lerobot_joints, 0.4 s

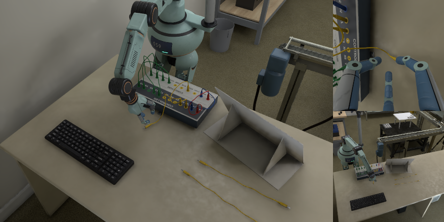R joints -16 72 47 17 76 36, 547 238 78, -39 20 -90, 81 -40 -44, 38, tips 0 -27 147, 24 14 147, -23 14 147. Torso joints 312. Base. Camera 1338 882 1147, -58 -39 -71, -56 83 0
{"j1.pos": -15.8, "j2.pos": 72.5, "j3.pos": 46.8, "j4.pos": 16.7, "j5.pos": 75.8, "j6.pos": 35.6, "grip.pos": 27, "thumb_x.pos": 0.0, "thumb_y.pos": -26.7, "thumb_z.pos": 146.6, "index_x.pos": 23.5, "index_y.pos": 14.4, "index_z.pos": 147.3, "middle_x.pos": -23.3, "middle_y.pos": 14.0, "middle_z.pos": 146.8, "t1.pos": 312.5, "forward.pos": 0.0, "left.pos": 0.0, "turn_left.pos": 0.0}

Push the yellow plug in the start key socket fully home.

{"j1.pos": -20.2, "j2.pos": 67.4, "j3.pos": 53.2, "j4.pos": 5.4, "j5.pos": 70.8, "j6.pos": 20.4, "grip.pos": 26, "thumb_x.pos": 0.0, "thumb_y.pos": -26.5, "thumb_z.pos": 146.6, "index_x.pos": 23.0, "index_y.pos": 13.4, "index_z.pos": 146.9, "middle_x.pos": -23.0, "middle_y.pos": 14.0, "middle_z.pos": 146.7, "t1.pos": 312.5, "forward.pos": -0.1, "left.pos": 0.0, "turn_left.pos": 0.0}
